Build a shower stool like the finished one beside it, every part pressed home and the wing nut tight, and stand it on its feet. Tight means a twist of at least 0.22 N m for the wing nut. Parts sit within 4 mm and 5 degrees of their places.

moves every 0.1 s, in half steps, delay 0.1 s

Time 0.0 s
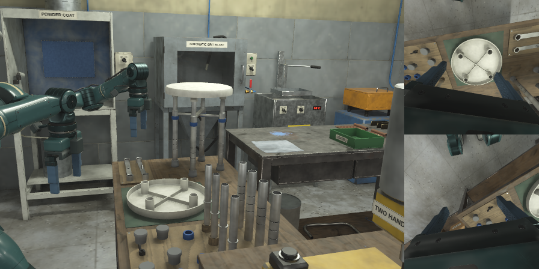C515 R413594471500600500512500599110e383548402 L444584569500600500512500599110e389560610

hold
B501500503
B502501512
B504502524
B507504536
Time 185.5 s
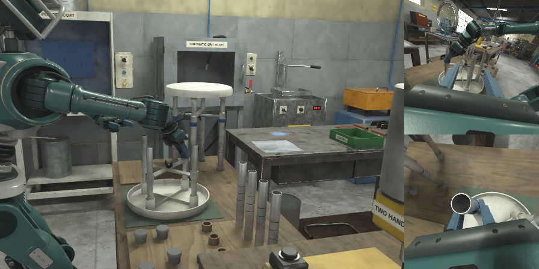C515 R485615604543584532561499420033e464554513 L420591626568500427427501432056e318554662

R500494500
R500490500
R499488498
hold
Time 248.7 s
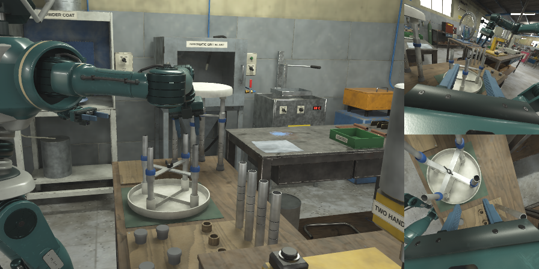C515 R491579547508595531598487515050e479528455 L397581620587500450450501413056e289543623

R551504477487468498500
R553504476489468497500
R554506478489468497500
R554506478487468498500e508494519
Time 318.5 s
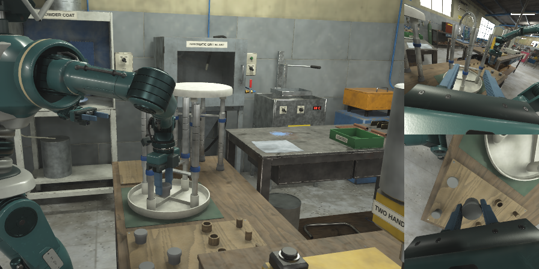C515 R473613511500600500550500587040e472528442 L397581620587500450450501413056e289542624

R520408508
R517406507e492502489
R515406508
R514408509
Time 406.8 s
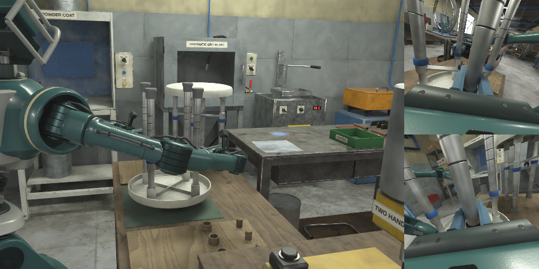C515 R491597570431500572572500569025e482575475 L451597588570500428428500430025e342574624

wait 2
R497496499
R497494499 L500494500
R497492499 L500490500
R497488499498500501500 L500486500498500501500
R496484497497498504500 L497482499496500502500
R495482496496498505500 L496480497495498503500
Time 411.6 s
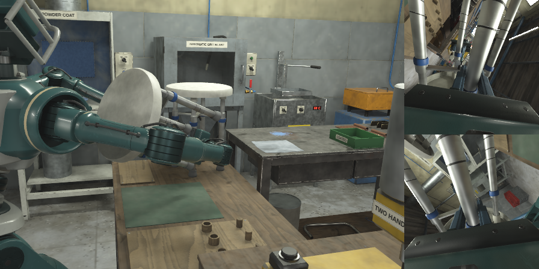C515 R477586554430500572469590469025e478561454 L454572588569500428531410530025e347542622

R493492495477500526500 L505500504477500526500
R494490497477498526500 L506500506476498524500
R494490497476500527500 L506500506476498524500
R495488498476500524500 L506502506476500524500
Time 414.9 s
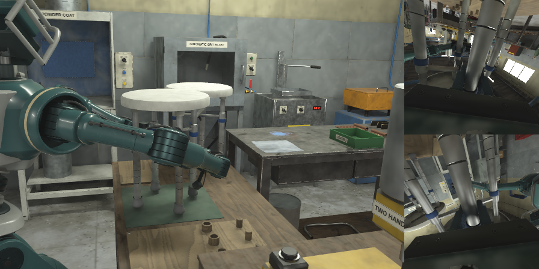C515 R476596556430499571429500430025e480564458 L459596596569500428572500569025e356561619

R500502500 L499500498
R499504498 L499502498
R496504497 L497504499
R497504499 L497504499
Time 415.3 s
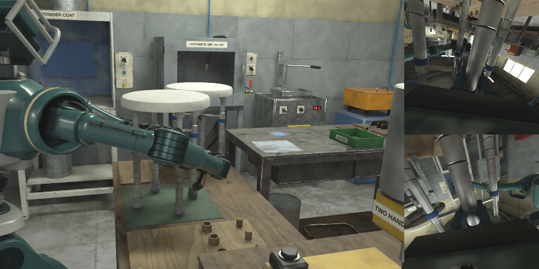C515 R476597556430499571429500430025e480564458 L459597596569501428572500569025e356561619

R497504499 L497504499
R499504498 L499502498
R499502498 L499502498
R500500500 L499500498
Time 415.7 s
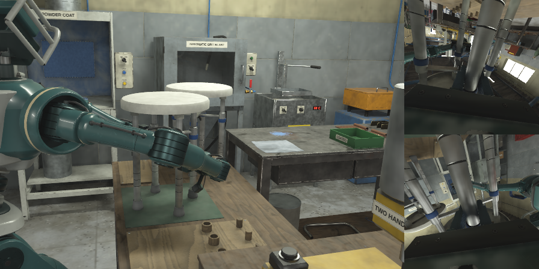C515 R476599556430499572428500430025e480565459 L459599596569500428572500569025e356563618

R498500501 L497500499
hold
L497498499
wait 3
R500502500501500497540 L497502499500500500540
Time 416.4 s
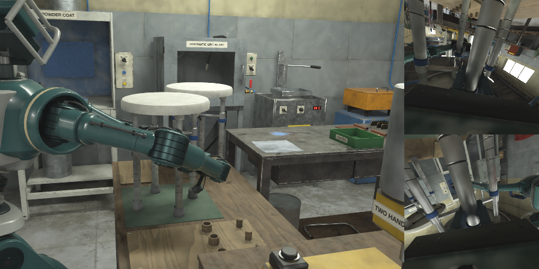C515 R476599556430499571429499430025e480565459 L459599596569500428572500569025e357563618

hold
hold
hold
hold
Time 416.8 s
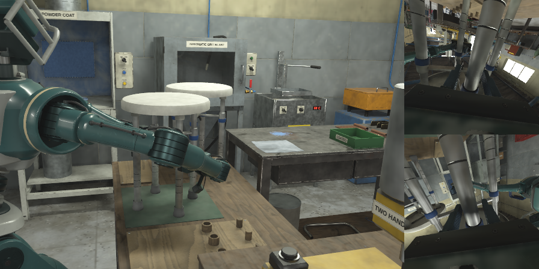C515 R476599556430500571429501430050e480565459 L459599596569500428572500569051e357563618

hold
hold
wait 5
R501500497 L499500503
R505500493 L493500508
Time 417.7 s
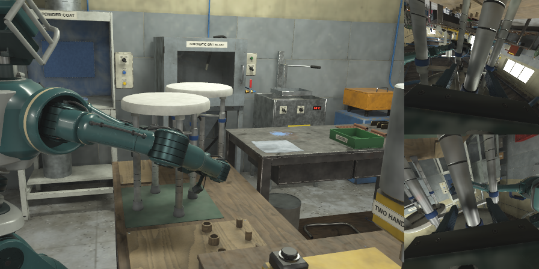C515 R476600556430500571429501430065e480565459 L459600596569500428572500569065e357563618

R512498485 L485500515
R520498478 L478498523
R526498473 L471496527
R531500470 L467496531
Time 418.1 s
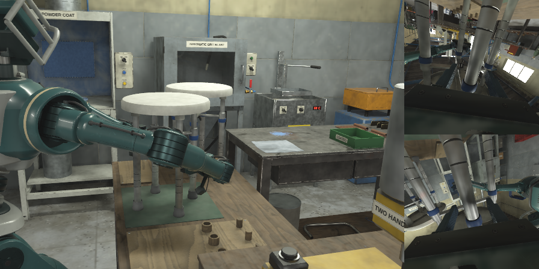C515 R479599552430500572428500430065e480565458 L455599600570500428572500570065e354563620

R531498465 L466498534
R530498463 L466498534e472504515
R529498460e498492492 L462498531
R527500456 L458500531
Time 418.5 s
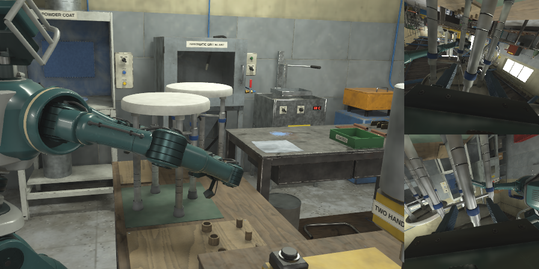C515 R486599545430500572428500430065e479565457 L448599607570500428572500570065e348563623

R523498458 L460498528
R520500465 L465500523
R515498474 L473500517
R510500481 L480498513
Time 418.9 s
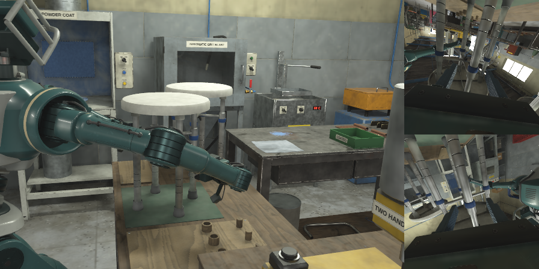C515 R491599536430500572428501430065e479563455 L439599612570500428572500570065e341562626

R507500487 L487498509
hold
hold
hold
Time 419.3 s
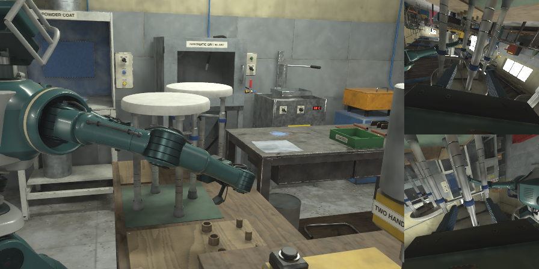C515 R492599534430500572428501430065e479563454 L437599614569500428572500569065e339561626

hold
hold
hold
hold
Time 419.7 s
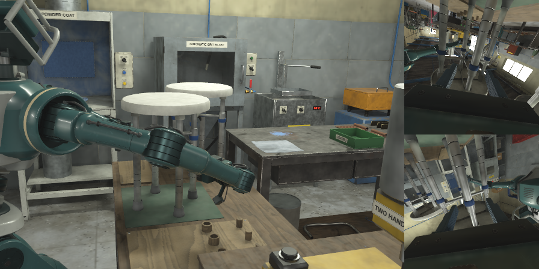C515 R492599534430500571429501430065e479563454 L437599614569500428572500569065e339562626

hold
hold
hold
hold
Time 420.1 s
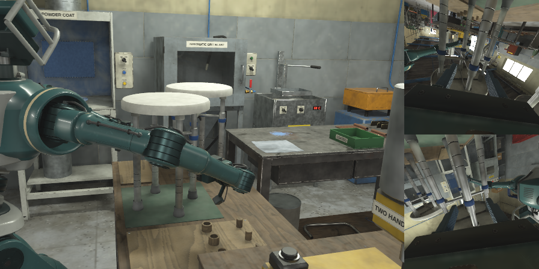C515 R492599534430500571429501430065e479563454 L437599614569500428572500569065e339562626

done
